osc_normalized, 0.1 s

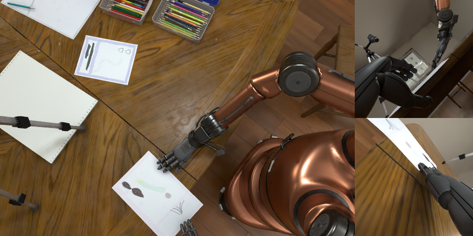R 462 234 723, 5 18 -98, 27 94 19, 25, tips 47 87 63, 23 121 79, 3 130 84, -15 122 82. L 283 399 750, 76 -36 -53, -48 23 -85, 54, tips 13 -6 104, 17 -73 106, 4 -73 105, -10 -74 102. Camera 407 321 1805, 14 -18 -97, -77 -64 0

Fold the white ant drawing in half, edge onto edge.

[0.000, 0.000, 0.000, 0.000, 0.000, 0.000, 0.42, 0.000, 0.000, 0.000, 0.000, 0.000, 0.000, 0.001, -0.007, 0.005, 0.000, 0.000, 0.000, 0.044, -0.003, -0.002, 0.000, 0.000, 0.000, -0.35, 0.000, 0.000, 0.000, 0.000, 0.000, 0.000, 0.000, 0.000, 0.000, 0.000, 0.000, 0.000]
